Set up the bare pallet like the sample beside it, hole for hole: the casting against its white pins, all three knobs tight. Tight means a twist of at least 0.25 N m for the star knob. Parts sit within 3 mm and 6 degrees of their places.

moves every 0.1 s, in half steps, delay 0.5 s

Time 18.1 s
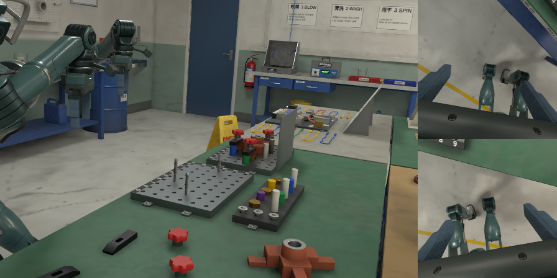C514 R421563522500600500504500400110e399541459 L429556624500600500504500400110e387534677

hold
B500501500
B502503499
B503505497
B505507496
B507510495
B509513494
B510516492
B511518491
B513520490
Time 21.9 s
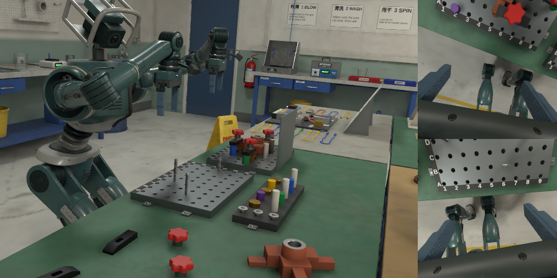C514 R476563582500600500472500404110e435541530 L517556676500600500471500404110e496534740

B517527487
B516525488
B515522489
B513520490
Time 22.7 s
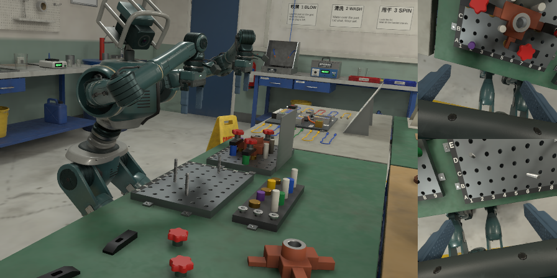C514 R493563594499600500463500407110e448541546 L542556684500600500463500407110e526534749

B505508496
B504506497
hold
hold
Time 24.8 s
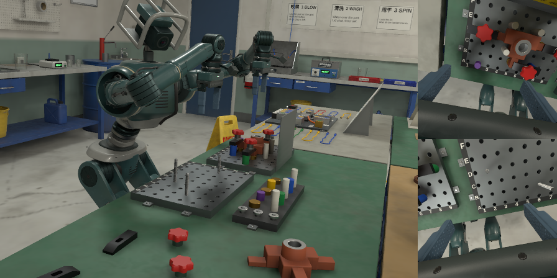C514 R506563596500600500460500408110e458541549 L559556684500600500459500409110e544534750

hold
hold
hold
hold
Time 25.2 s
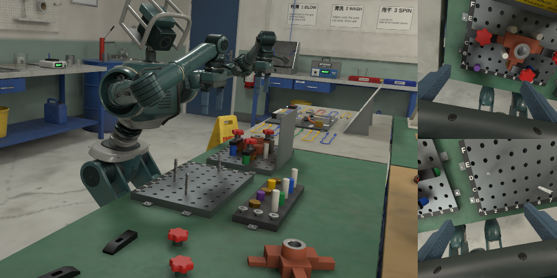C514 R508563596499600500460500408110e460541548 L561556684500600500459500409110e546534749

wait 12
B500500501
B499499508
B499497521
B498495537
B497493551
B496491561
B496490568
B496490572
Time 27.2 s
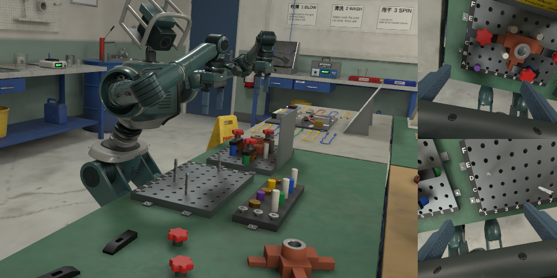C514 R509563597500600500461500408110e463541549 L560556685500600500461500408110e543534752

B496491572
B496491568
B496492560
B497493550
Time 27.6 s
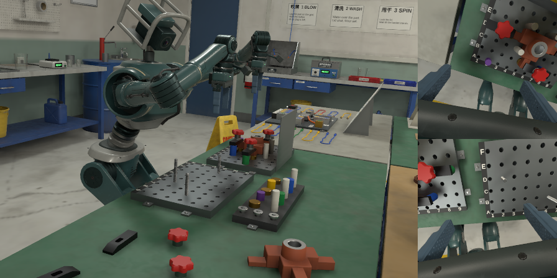C514 R518563606499600500476500403110e482541552 L554556702500600500476500403110e525534766

B497495538
B498497523
hold
hold
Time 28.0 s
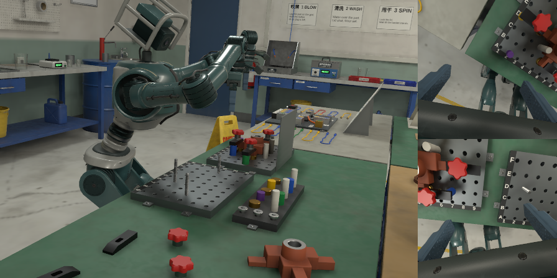C514 R528563621499600500497500400110e504541560 L543556722500600500497500400110e502534778

R505504485500512500460e485494484 B500500500
R509508467500526500460e472486471
R510508456500534500460e464486463
R511508452500536500460e462486464
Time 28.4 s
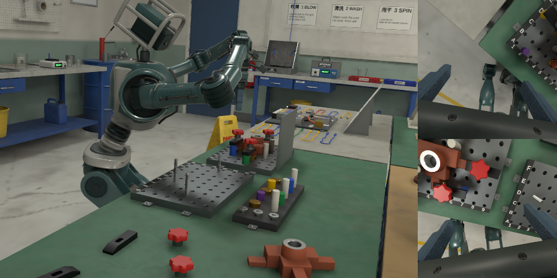C514 R531563628500600500507500400110e511541564 L536556730500600500506500400110e493534781

R511510452500536500460e463488467
R513508453500536500463e464490469
R512508455500536500500e466490473
R512508455500536500500e467492476
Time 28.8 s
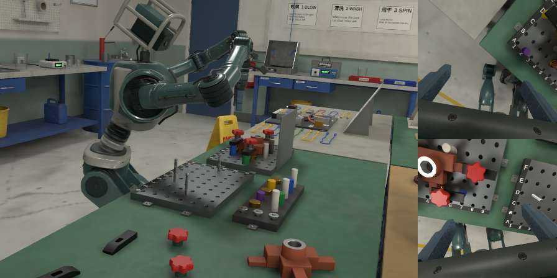C514 R532564623500600500495500400094e506539559 L536556730500600500506500400110e493534781

R512510455500536500500e471500477
R512512455500536500500
R513514458498536499500
R514514460498536499500
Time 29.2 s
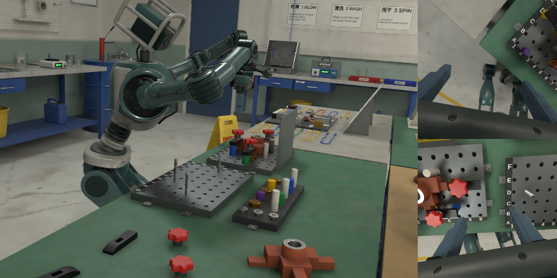C514 R535566613499600500468500405058e498537552 L536556730500600500506500400110e493534781

R516514461500536500500
R516514461500536500500
R519514465500536500500
R520514467500536500500
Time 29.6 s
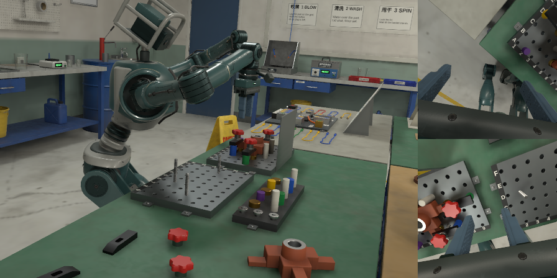C514 R538568603499600500443500418044e493538548 L536556730500600500506500400110e493534781

R521514470498536499500
R521516470498536499500
R523516471500536500500
R525518470500536500500
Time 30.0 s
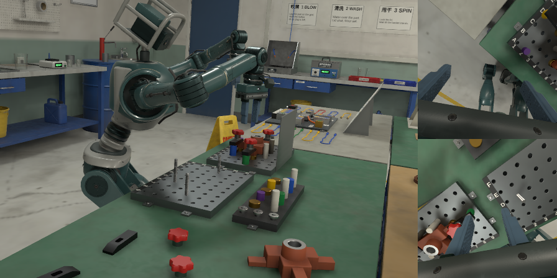C514 R541571595499600500423499436044e490541545 L536556730500600500506500400110e493534781

R526520473500536500500
R525522474500536500500e498500499
R525520476501536498500
R526518477499536497500
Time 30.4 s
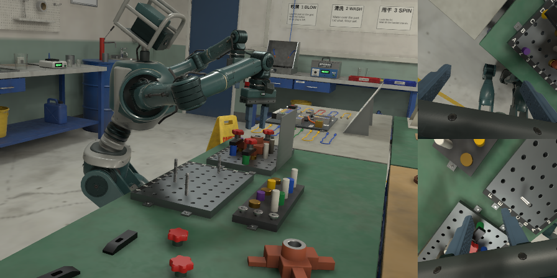C514 R545574588499600500409499459044e489542545 L536556730500600500506500400110e493534781

R526520477498536499500
R528522478500536500500
R527524480500536500500
R525526481500536500500
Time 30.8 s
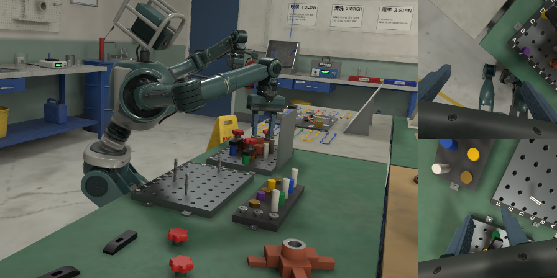C514 R551579582499600501401499485044e489543545 L536556730500600500506500400110e493534781

R521526483500536500500
R518530484498534499500
R516548485498524499500
R515564487500512500500
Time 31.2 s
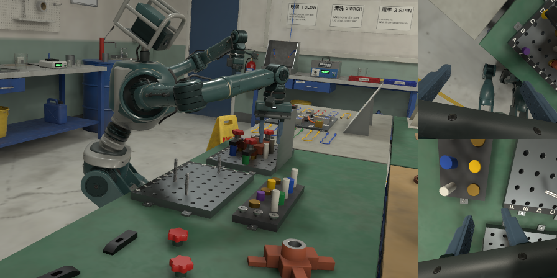C514 R557583577499600501401499513044e491544545 L536556730500600500506500400110e493534781

R509568491
R504560497501502498500
R501548498
R500536500
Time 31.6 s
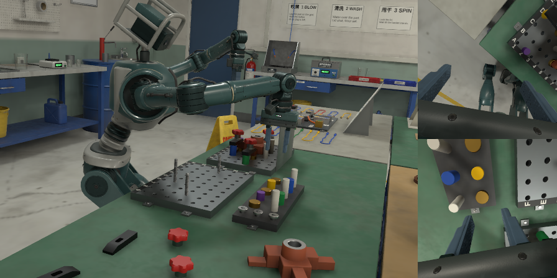C514 R561590574499600500407499538044e493546546 L536556730500600500506500400110e493534781

R500518500
R500506500
R500500500
hold
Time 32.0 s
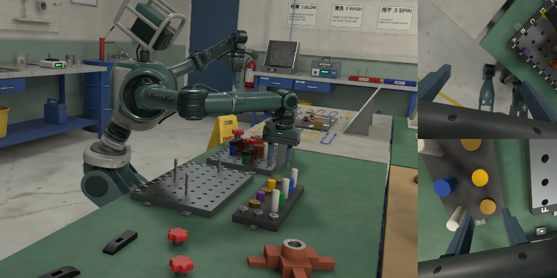C514 R563603572500600501409500541044e493550546 L536556730500600500506500400110e493534781

R500502500
R497514501
R496526503
R497528501
R500522500
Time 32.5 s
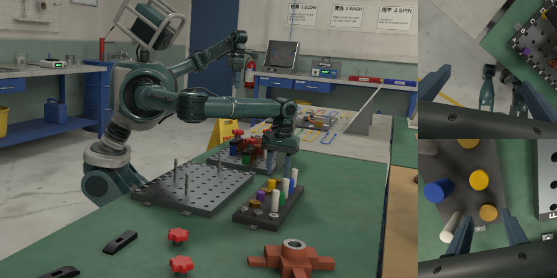C514 R563607572500600501409500541044e493551546 L536556730500600500506500400110e493534781

R500514500
hold
hold
R499498502500500500460
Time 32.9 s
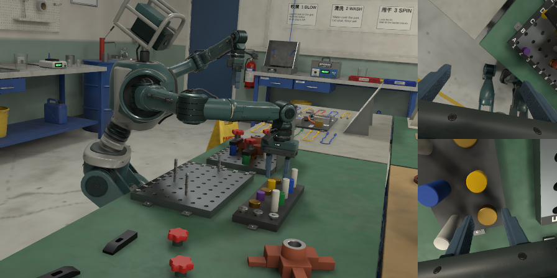C514 R562611573500600501409500541044e492552545 L536556730500600500506500400110e493534781

R500498500500500500460
R500500500500500500460
R500500500500500500466
hold
hold
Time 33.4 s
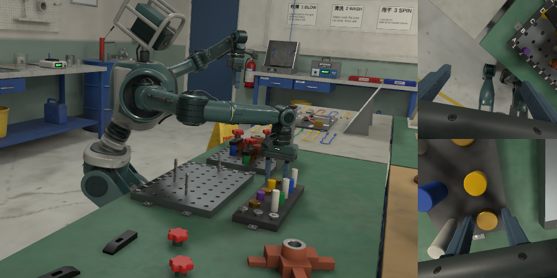C514 R562613573500600501409500541044e493553545 L536556730500600500506500400110e493534781

hold
hold
R500490500
R500478500
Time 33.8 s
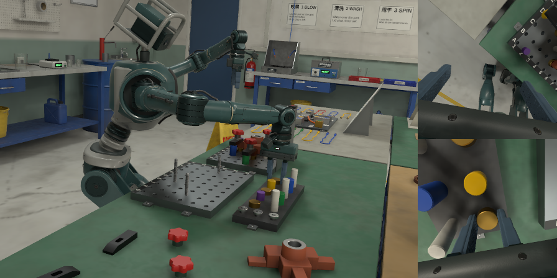C514 R562613573500600500409500541031e493553545 L536556730500600500506500400110e493534781

R500462500
R500456500
R498458499
R499468497
R501482498
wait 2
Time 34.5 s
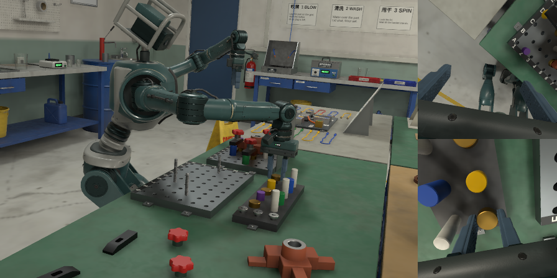C514 R562607573500600501409500541031e492551545 L536556730500600500506500400110e493534781

hold
R482498500
R465498499
R447496499
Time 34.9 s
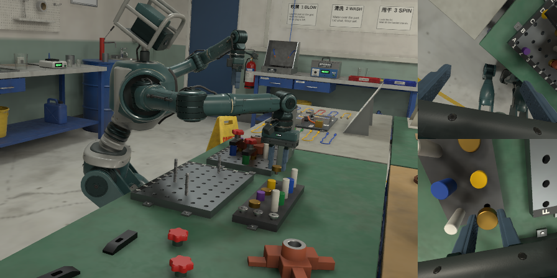C514 R562602572500600501409500541031e492550545 L536556730500600500506500400110e493534781

R434496500
R418496496
R408496494
R403498499
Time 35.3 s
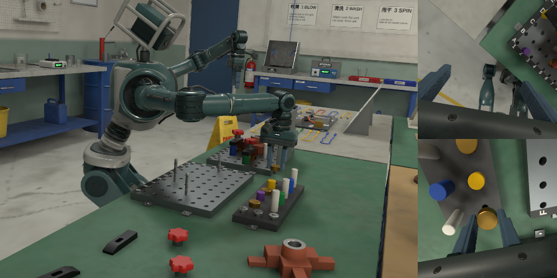C514 R559602572500600500409500541031e489550544 L537556730500600500506500400110e493534781

R404502507
R406506517
R410510526
R425512527
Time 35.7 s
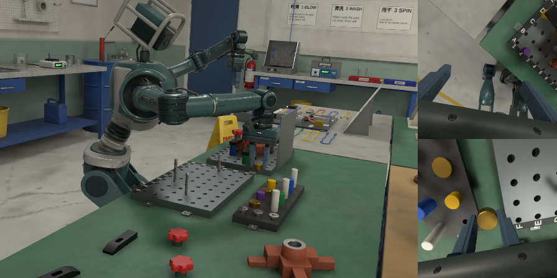C514 R542601572501600500409500541031e475552537 L536556730500600500506500400110e493534781

R444514524
R463520518
R480524510
R492516503
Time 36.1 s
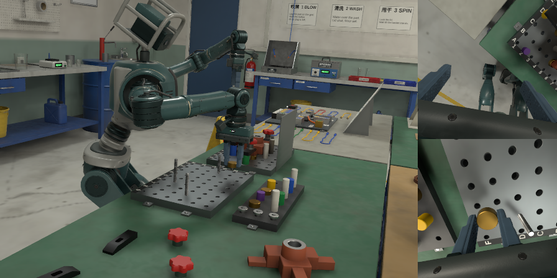C514 R522602575501600500409500541031e459555534 L536556730500600500506500400110e493534781

hold
hold
hold
R499502502
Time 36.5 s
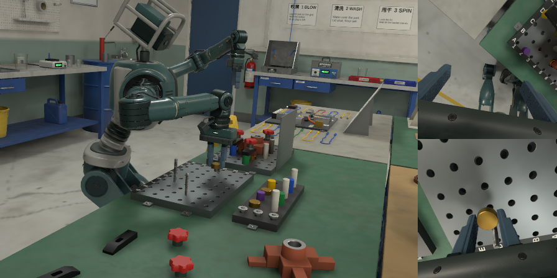C514 R513606579500600500409500541031e454556533 L536556730500600500506500400110e493534781

R499506502
R499510502
R499512502
R500512500
R500512500
R500512500
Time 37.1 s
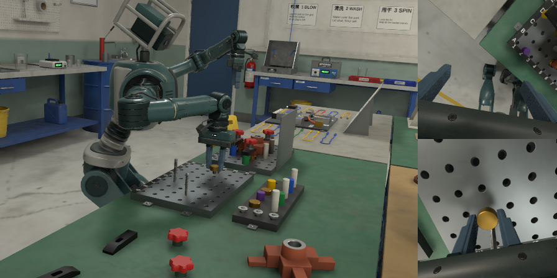C514 R513607579500600501409500541031e453556533 L536556730500600500506500400110e493534781

R499512502
R499510502
R499510502
hold
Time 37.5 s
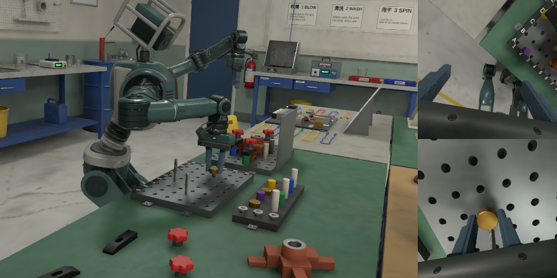C514 R512610579500600500409500541031e453556533 L536556730500600500506500400110e493534781

hold
hold
R499504502
R499506502
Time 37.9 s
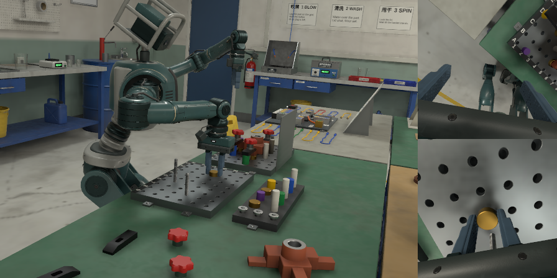C514 R512612579500600500409500541031e453556533 L536556730500600500506500400110e493534781

R499508502
hold
hold
R499506502
R499504502
R499502502
R499500502
hold
hold
R499500502500500500515
R499500502500500500513
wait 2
R500490500
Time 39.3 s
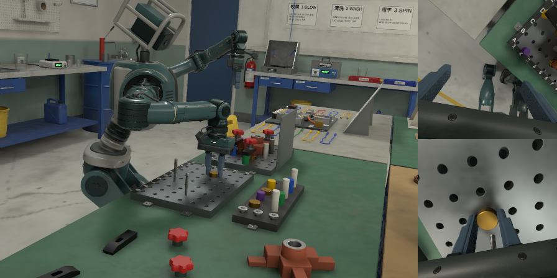C514 R512613579500600500409500541031e453556533 L536556730500600500506500400110e493534781

R500474500
R500472500
R500484500
hold
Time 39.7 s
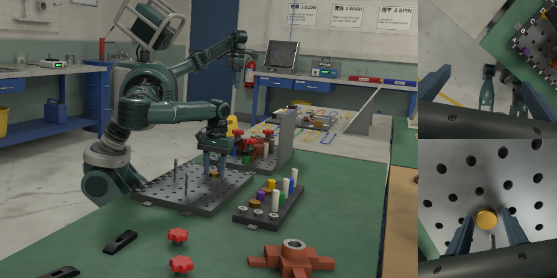C514 R512613579500600500409500541044e453556533 L536556730500600500506500400110e493534781

hold
hold
R504478495
R511458490
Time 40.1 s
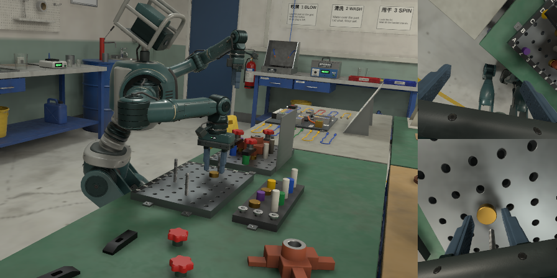C514 R512608579500600500409500541044e453555533 L536556730500600500506500400110e493534781

R532454475
R549464457
R563480446
R572494441
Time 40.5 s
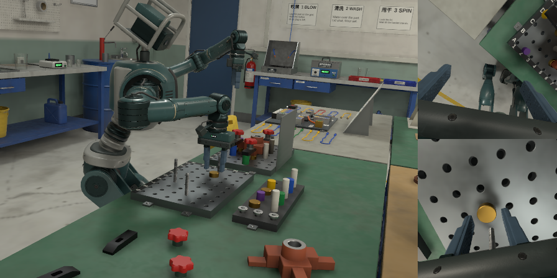C514 R513606579500600500409500541044e453555533 L536556730500600500506500400110e493534781

R576502438
R577502439
R577500439e549488510 Le500502500
R576502438
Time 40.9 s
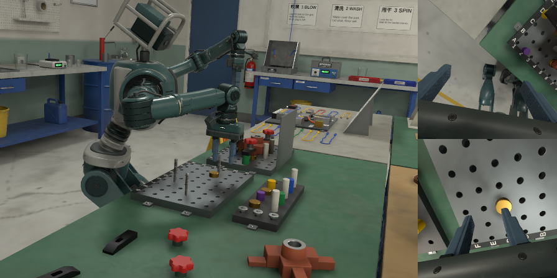C514 R522598571500600501409500541044e458555533 L536556730500600500506500400110e493534781

R567518443
R554542452
R534554470
R516556485
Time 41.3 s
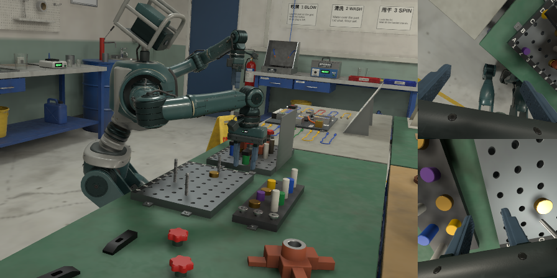C514 R539599558499600501409499541044e468553535 L536556730500600500506500400110e493534781

R504548495
R503536499
R502518501
R500506500
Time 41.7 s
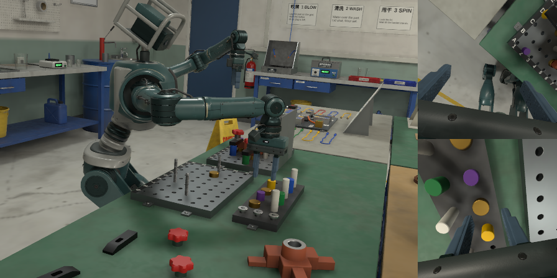C514 R550605548499600501409499541044e476553537 L537556730500600500506500400110e493535781

hold
hold
R498500499500500500494
R498500499500500500460
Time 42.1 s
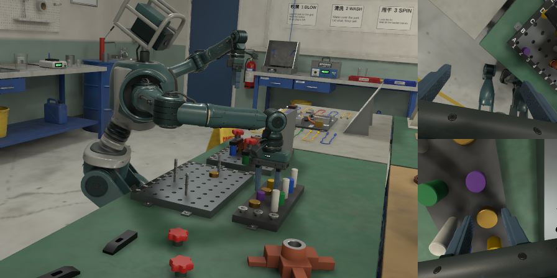C514 R551613547500600500409500541044e477554538 L536556730500600500506500400110e493535781

R498498499500500500461
hold
hold
hold
hold
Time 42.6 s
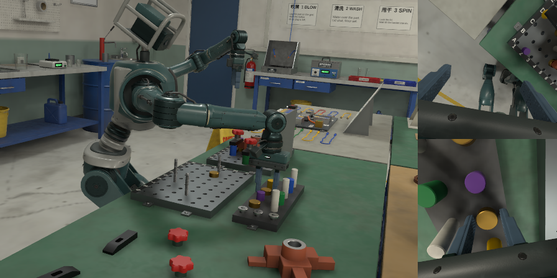C514 R551613547500600500409500541032e476554538 L536556730500600500506500400110e493535781

R499490502
R499480502
R499474502
R498474499
R500468500
R500458500
R486452496
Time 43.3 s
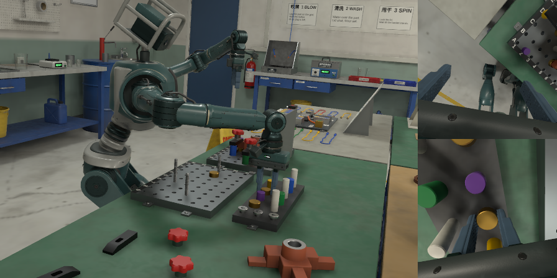C514 R551612547500600500409500541031e476554537 L537556730500600500506500400110e493535781

R468454489
R442470482
R423488477
R413498474
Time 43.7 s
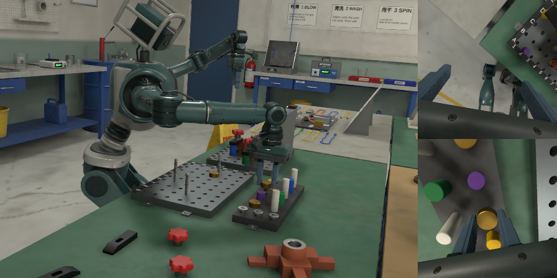C514 R550605547500600500409500541031e476553537 L536556730500600500506500400110e493535781

R410500475
R409500477
R407498481e415524502
R406500493e412530507
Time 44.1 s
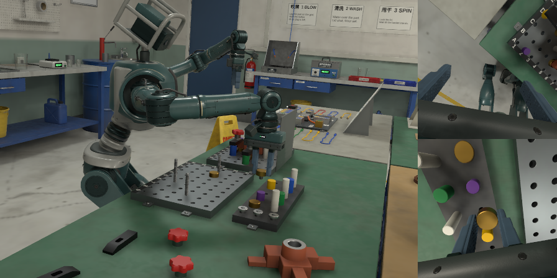C514 R541598544500600500409500541031e465554535 L537556730500600500506500400110e493535781

R405502504
R409504514
R420510520e417494521
R443526517e438480519
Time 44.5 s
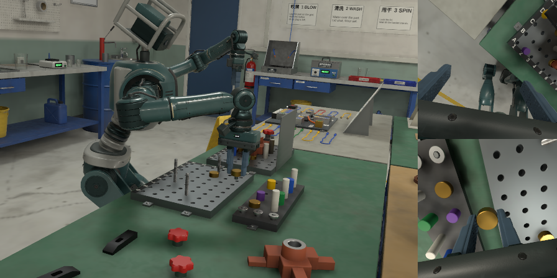C514 R522598539500600500409500541031e446558533 L536556730500600500506500400110e493535781

R466540511
R487542505
R496532500
R500516500
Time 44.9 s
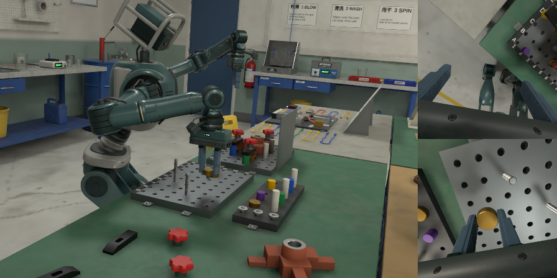C514 R502598541501600500409501541031e427561537 L536556730500600500506500400110e493535781

R500506500
hold
hold
R502500501
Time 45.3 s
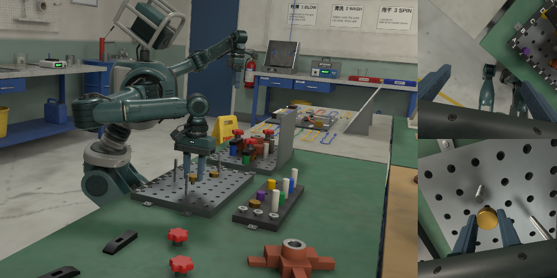C514 R496606543500600500409500541031e421559539 L536556730500600500506500400110e493534781

R502502501
R502506501
R502510501
R502512501
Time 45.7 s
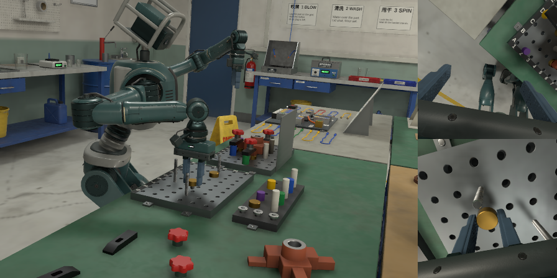C514 R496608543500600500409500541031e421559539 L536556730500600500506500400110e493534781

R499514502
R497514501
R499516502
R499512502
R500510500
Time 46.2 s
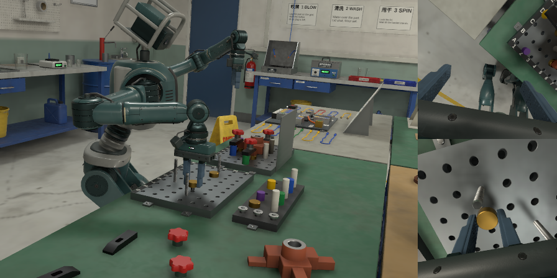C514 R496609543500600500409500541031e421559539 L536556730500600500506500400110e493534781

hold
R500506500
hold
hold
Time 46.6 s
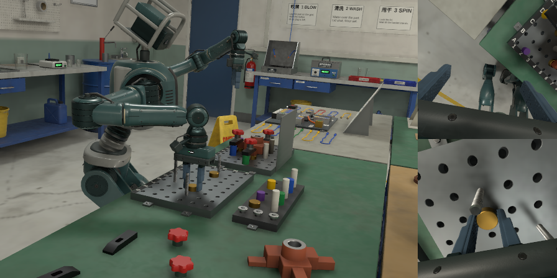C514 R496612543500600500409500541031e421558539 L536556730500600500506500400110e493534781

R499502502
R499500502
R499498502
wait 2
R499498502502500501514
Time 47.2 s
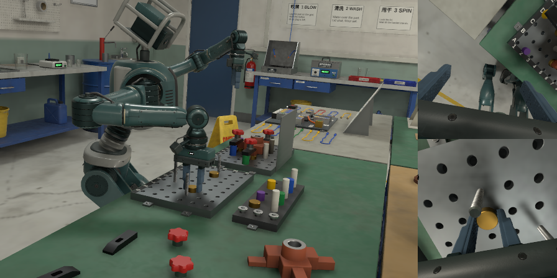C514 R496613543500600500409500541031e421558539 L536556730500600500506500400110e493534781

R499498502502500501513
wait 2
R501490498
R501472498
R500468500e503506499
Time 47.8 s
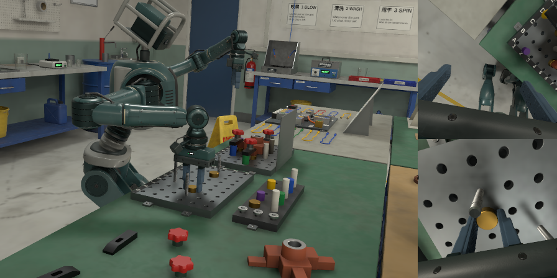C514 R496613543500600501409499541041e421558539 L536556730500600500506500400110e493534781

hold
hold
hold
R500500500
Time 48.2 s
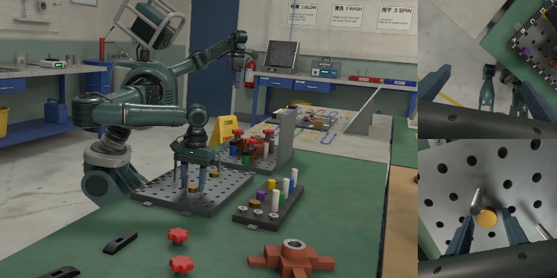C514 R496610543500600501409499541044e421558539 L536556730500600500506500400110e493534781

R502488501500500500494
R504466502
R520454505
R544454510
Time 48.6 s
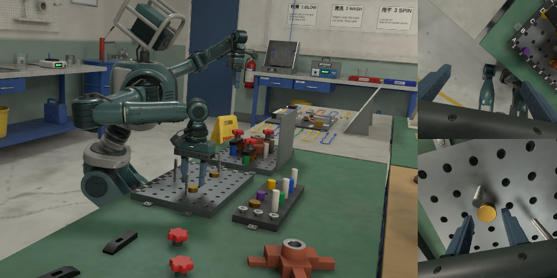C514 R496608543500600501409499541044e421559539 L536556730500600500506500400110e493535781

R567466516
R581484521
R587496526
R591498528
